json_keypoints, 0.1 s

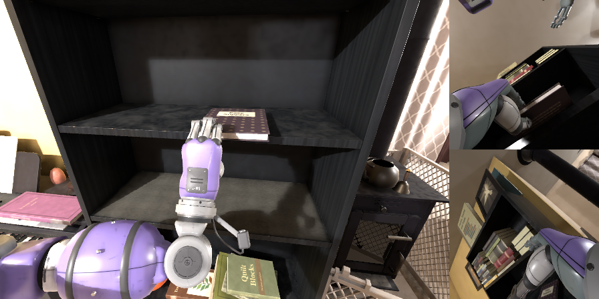R 396 -207 1508, 14 99 0, 92 -13 37, 96, tips 15 -12 123, 21 106 124, 4 106 125, -13 107 122. L 538 81 1250, 98 0 20, 20 0 -98, 11, tips 15 -33 124, 18 -58 126, 5 -59 125, -12 -60 122. Camera 160 13 1390, 90 13 -42, 14 -99 0
{"right": {"points": [379.2, -325.7, 1508.1, 342.4, -199.4, 1486.9, 449.3, -214.4, 1529.4], "thumb": [14.9, -12.0, 123.1], "index": [21.1, 105.6, 124.2], "middle": [3.9, 106.3, 125.3], "ring": [-12.6, 106.7, 121.6]}, "left": {"points": [420.3, 81.1, 1225.3, 541.0, 80.9, 1234.6, 534.6, 80.8, 1265.0], "thumb": [14.8, -32.7, 124.1], "index": [17.6, -58.4, 125.6], "middle": [4.9, -59.1, 125.0], "ring": [-12.4, -59.7, 121.9]}}

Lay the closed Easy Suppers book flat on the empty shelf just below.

{"right": {"points": [378.4, -325.7, 1508.4, 341.6, -199.3, 1487.1, 448.5, -214.3, 1529.6]}, "left": {"points": [400.3, 80.8, 1229.5, 518.5, 80.8, 1252.6, 512.9, 80.9, 1272.2], "thumb": [19.6, -68.5, 106.5], "index": [20.0, -34.9, 115.2], "middle": [5.0, -47.8, 119.7], "ring": [-11.7, -53.3, 119.4]}}
